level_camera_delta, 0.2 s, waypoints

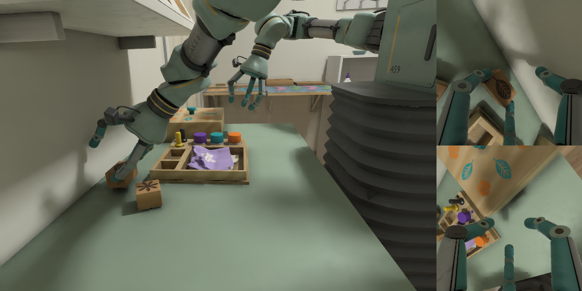R 75 143 784, -37 93 -10, 90 38 22, 60, tips 0 -38 147, 33 19 146, -33 19 146. L -223 200 470, -69 72 5, -72 -69 5, 82, tips 0 58 147, 39 -21 151, -39 -21 151. Base. Camera 261, -1 35 94, 100 3 0

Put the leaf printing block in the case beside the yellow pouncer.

R500500500500500500501t500500500i500500500m500500500 L526470527498500508485i493501499m507501500 B500500500
